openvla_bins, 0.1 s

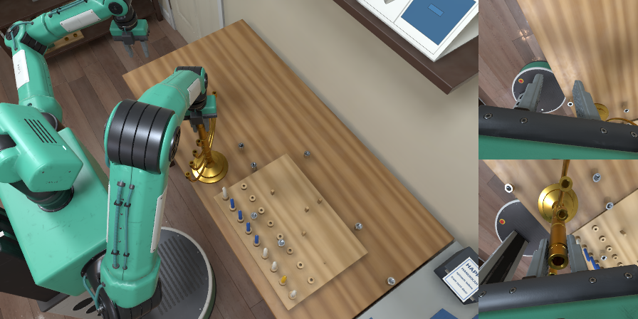R -116 -98 1059, 3 48 87, 100 -9 1, 25. L -344 -365 1192, 3 48 88, 100 0 -4, 44. Base. Camera 1146, -3 -48 -88

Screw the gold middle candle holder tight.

128 128 128 128 128 128 31 128 128 128 128 128 128 102 128 128 128
